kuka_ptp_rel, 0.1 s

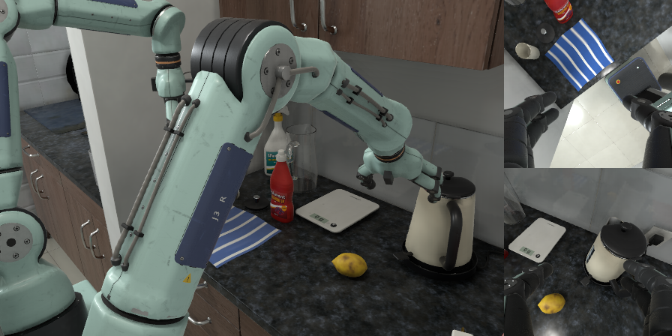R joints -35 36 -35 93 17 21 49, 788 -127 1082, 64 17 -75, 35 -93 8, 116, tips 0 -70 177, 15 68 178, -15 68 178. L joints -3 7 -4 97 -47 92 32, 500 342 1159, 0 -1 -100, -56 -83 1, 108, tips 0 69 177, 15 -62 178, -15 -62 178. Torso joints 505. Camera -24 -586 1545, 58 70 -42, 76 -65 -4

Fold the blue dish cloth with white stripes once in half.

R: PTP_REL {A1 -1.40, A2 0.22, A3 0.44, A4 0.67, A5 -1.85, A6 1.67, A7 -1.51}
R: GRIP(101.7)
R: SET_thumb({thumb_x 0.0, thumb_y 2.4, thumb_z 0.0})
R: SET_index({index_x 0.0, index_y -3.2, index_z 0.0})
R: SET_middle({middle_x 0.0, middle_y -3.7, middle_z -0.2})
L: PTP_REL {A1 1.17, A2 1.44, A3 -0.17, A4 -0.36, A5 1.11, A6 -1.93, A7 -4.42}
L: GRIP(91.2)
L: SET_thumb({thumb_x 0.0, thumb_y -2.5, thumb_z 0.0})
L: SET_index({index_x 0.0, index_y 3.4, index_z 0.0})
L: SET_middle({middle_x 0.0, middle_y 3.4, middle_z 0.0})
